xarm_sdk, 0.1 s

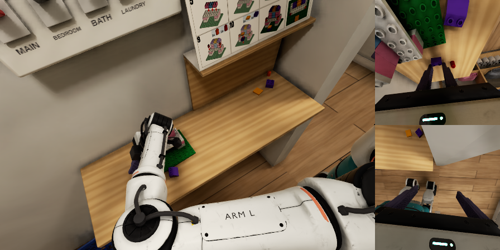R 299 -197 282, 0 0 -100, 0 -100 0, 128. L 405 619 23, 0 59 -81, -100 -1 -1, 31. Base. Camera 81 463 652, 56 -13 -82, -39 -91 -13
right.set_servo_cartesian([299.0, -197.3, 281.5, 179.8, -0.1, -0.1])
right.set_gripper_position(850)
left.set_servo_cartesian([405.2, 618.8, 23.0, -179.6, 36.1, -89.2])
left.set_gripper_position(203)
base.move(0.0, 0.0, 0.0)

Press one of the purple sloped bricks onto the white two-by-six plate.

left.set_servo_cartesian([405.3, 617.4, 31.0, -179.6, 36.0, -89.2])
left.set_gripper_position(136)
base.move(0.0, 0.1, 0.0)
